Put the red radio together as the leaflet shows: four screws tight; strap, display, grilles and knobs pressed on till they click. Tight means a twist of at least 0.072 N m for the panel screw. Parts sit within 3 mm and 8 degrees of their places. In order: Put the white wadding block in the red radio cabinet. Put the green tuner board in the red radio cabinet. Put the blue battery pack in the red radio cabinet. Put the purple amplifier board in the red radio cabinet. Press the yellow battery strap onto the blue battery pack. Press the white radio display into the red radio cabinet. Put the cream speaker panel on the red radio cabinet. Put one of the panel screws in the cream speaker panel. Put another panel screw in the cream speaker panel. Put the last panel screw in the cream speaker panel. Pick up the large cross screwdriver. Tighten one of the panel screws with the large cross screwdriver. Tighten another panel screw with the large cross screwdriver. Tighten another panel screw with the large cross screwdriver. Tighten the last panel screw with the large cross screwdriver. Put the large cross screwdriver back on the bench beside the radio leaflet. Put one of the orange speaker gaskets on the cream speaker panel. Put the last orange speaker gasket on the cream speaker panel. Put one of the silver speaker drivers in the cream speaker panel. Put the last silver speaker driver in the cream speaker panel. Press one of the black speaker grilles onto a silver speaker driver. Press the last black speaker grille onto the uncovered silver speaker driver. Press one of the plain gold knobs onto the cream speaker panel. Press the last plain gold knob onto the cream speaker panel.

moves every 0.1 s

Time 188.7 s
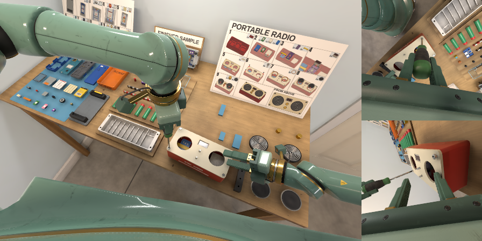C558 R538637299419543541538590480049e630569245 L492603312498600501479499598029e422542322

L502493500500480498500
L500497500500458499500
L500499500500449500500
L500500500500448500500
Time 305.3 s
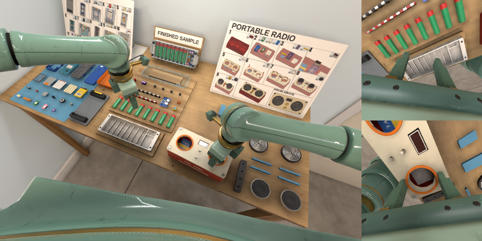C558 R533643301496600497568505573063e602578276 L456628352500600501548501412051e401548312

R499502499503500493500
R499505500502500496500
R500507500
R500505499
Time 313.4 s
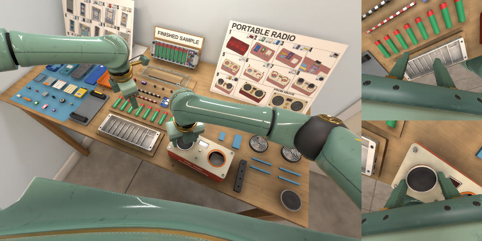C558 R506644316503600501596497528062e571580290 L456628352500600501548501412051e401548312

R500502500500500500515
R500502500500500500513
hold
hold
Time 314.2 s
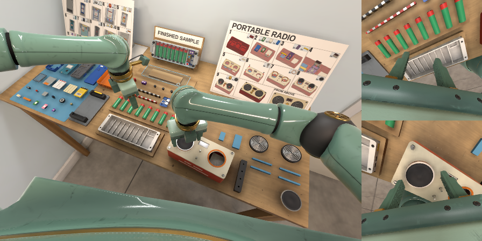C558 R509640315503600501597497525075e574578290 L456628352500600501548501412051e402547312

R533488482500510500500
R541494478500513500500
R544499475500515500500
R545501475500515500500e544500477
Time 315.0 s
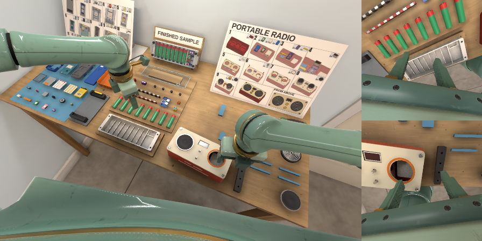C558 R546638294502600501599498483075e610574272 L456628352500600501548501412051e401548312

R546501475500515500500
R546500475500515500500
R545500475500515500500
R545500475500514500500
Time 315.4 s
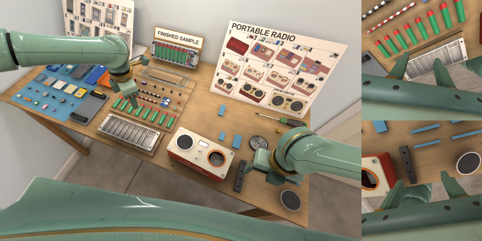C558 R566638283502600501592499461075e626568253 L456628352500600501548501412051e401548312

R545500475499514500500
R545500475499515499500
R544504477500514499500
R539511479501512500500
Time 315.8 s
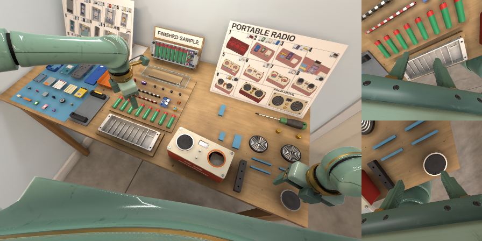C558 R585639272502600501582499442075e636557233 L456628352500600501548501412051e401548312

R529518484500510500500
R515524491
R505521497500501500500
R501510499
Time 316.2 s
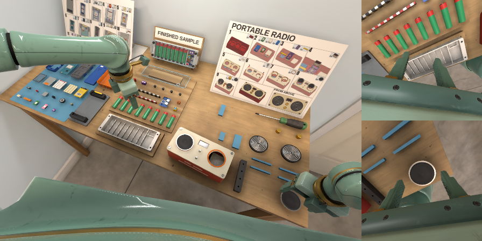C558 R591648269502600500578499437075e637556227 L456628352500600501548501412051e401548312

hold
hold
R500499500
R500503500500501500500
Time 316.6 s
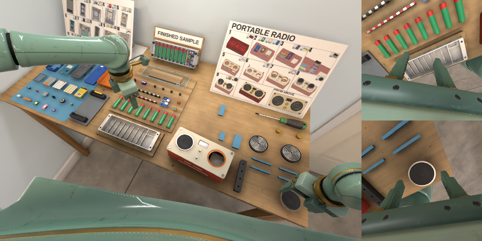C558 R591648269502600501578499437075e637556228 L456628352500600501548501412051e401548312

R499511500499501500500
R499515499
R499516499
R500511500
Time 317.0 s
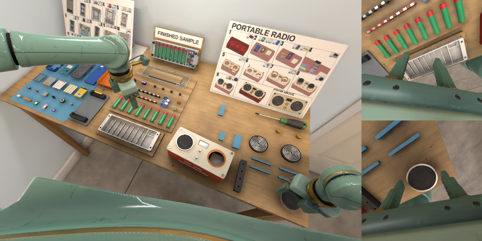C558 R591654268502600499577498436075e636559229 L456628352500600501548501412051e401548312

hold
hold
hold
R500500500500500500460
R500500500500500500460
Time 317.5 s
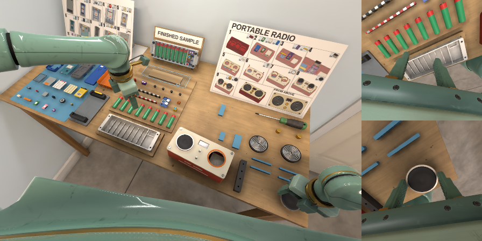C558 R591655269502600499577498436063e635560230 L456628352500600501548501412051e401548312

R500500499500500500460
R500500499500500500490
R500498500500500500490
R500494500500500500490
R500482500
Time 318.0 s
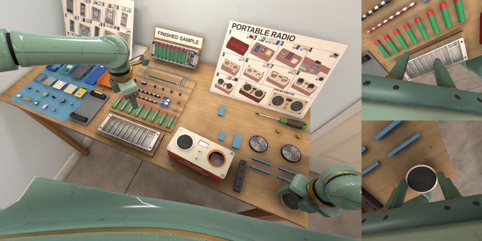C558 R591653269502600499577498436063e636559229 L456628352500600501548501412051e401548312

R500465499
R497454501
R491452504
R480462510499501500500
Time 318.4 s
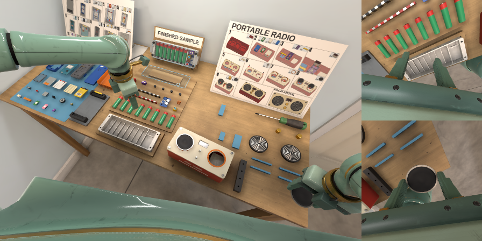C558 R588634270502600500577498436063e638552226 L456628352500600501548501412051e401548312

R466478518
R456491524500501500500e487527549
R452497526500502500500
R452499526500502501500
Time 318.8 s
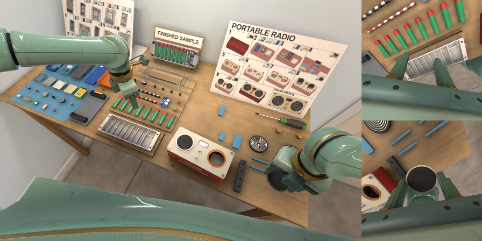C558 R570630281502600499575498434063e632561245 L456628352500600501548501412051e401548312

R453499525500502501500
R452499526
R452499526500501501500
R452499525500502501500
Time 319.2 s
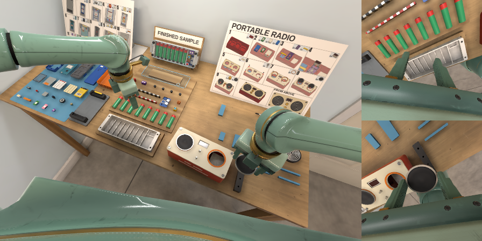C558 R549631293502600499574498432063e618570267 L456628352500600501548501412051e401548312

R453498525
R460503521501501500500
R473512514
R486513508501501501500
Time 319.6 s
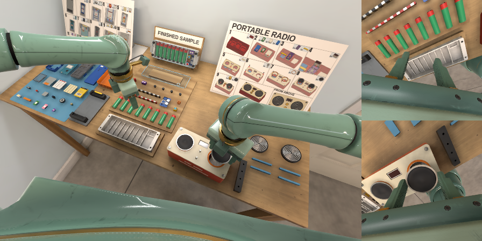C558 R534634301503600499573497431063e602573280 L456628352500600501548501412051e402548312

R496507502
hold
hold
hold
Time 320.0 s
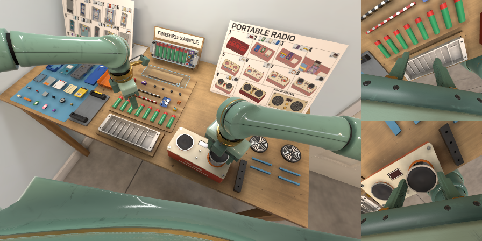C558 R534635301502600500572499431063e601574280 L456628352500600501548501412051e401548312

R500507500
R500515499501500499500
R500517499
R500515499
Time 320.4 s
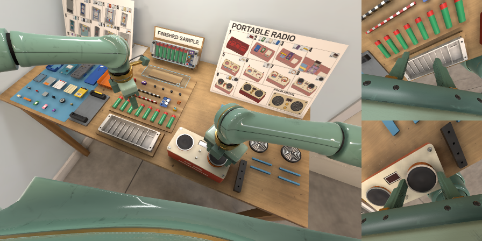C558 R534641301503600500572498431063e600577279 L456628352500600501548501412051e401548312

R500513499
R500510499
R500505500
hold
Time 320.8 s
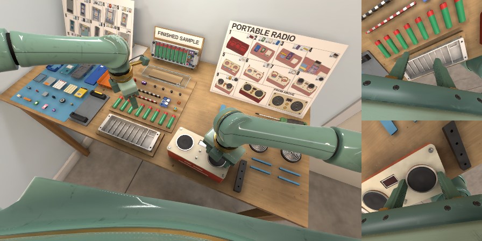C558 R533644301503600501572499431063e600580278 L456628352500600501548501412051e401548312

hold
R500501499500500500521
hold
hold
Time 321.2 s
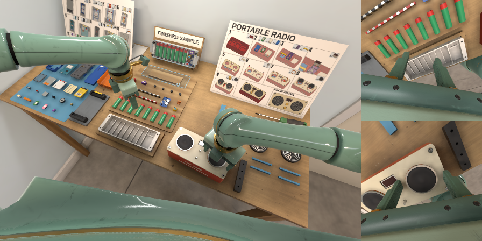C558 R533645301503600501572499431084e600580277 L456628352500600501548501412051e401548312

R500500500
R500496500
R500489500
R509485503500499500500
R524485510
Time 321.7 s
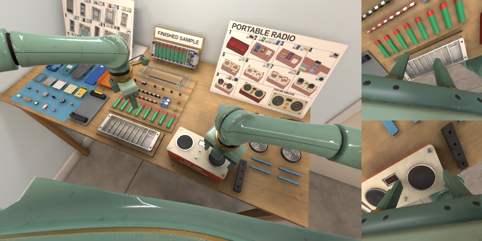C558 R535641301503600501573499431084e602578278 L456628352500600501548501412051e402548312

R537489515500498500500e525489487
R546495519500498500500
R550499520500498500500
R551499521500498500500
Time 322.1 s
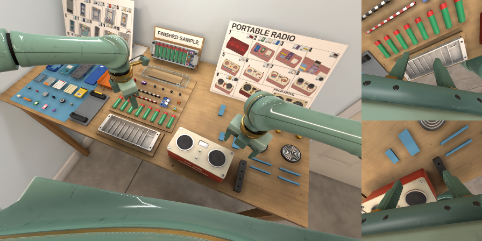C558 R554638309502600500575499434084e613573271 L456628352500600501548501412051e401548312

R550500521500498500500
R550501520500498500500
R544509517501498499500
R533523513
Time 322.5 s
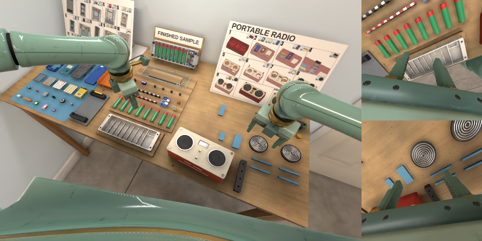C558 R575640318502600500577499436084e620569264 L456628352500600501548501412051e401548312

R520532508500499500500
R508532504
R501524501
R498511499
